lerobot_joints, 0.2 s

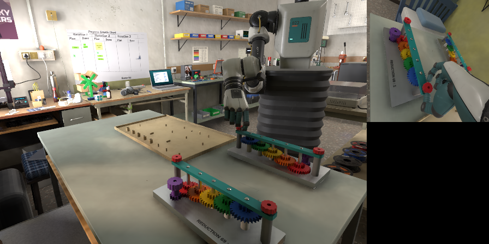R joints 26 -2 90 10 -80 -19, 569 -184 908, 1 -1 -100, 94 35 0, 15, tips 14 26 107, 22 68 108, 6 44 71, -10 41 63, -21 40 57. Torso joints 405. Base. Camera 1293 -85 1160, -88 -37 -30, -38 92 -3
{"j1.pos": 26.0, "j2.pos": -1.7, "j3.pos": 90.1, "j4.pos": 10.1, "j5.pos": -80.1, "j6.pos": -18.8, "grip.pos": 15, "thumb_x.pos": 14.0, "thumb_y.pos": 26.4, "thumb_z.pos": 106.8, "index_x.pos": 22.0, "index_y.pos": 67.8, "index_z.pos": 108.3, "middle_x.pos": 6.3, "middle_y.pos": 44.3, "middle_z.pos": 71.3, "ring_x.pos": -10.2, "ring_y.pos": 40.6, "ring_z.pos": 63.3, "little_x.pos": -21.4, "little_y.pos": 40.0, "little_z.pos": 56.8, "t1.pos": 404.7, "forward.pos": 0.0, "left.pos": 0.0, "turn_left.pos": 0.0}

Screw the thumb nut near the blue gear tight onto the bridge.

{"j1.pos": 26.1, "j2.pos": -1.7, "j3.pos": 90.1, "j4.pos": 10.1, "j5.pos": -80.1, "j6.pos": -18.8, "grip.pos": 10, "thumb_x.pos": 3.3, "thumb_y.pos": 30.5, "thumb_z.pos": 106.8, "index_x.pos": 31.2, "index_y.pos": 63.1, "index_z.pos": 108.3, "middle_x.pos": 6.3, "middle_y.pos": 44.3, "middle_z.pos": 71.4, "ring_x.pos": -10.2, "ring_y.pos": 40.6, "ring_z.pos": 63.1, "little_x.pos": -21.0, "little_y.pos": 40.0, "little_z.pos": 56.4, "t1.pos": 404.7, "forward.pos": 0.0, "left.pos": 0.0, "turn_left.pos": 0.0}
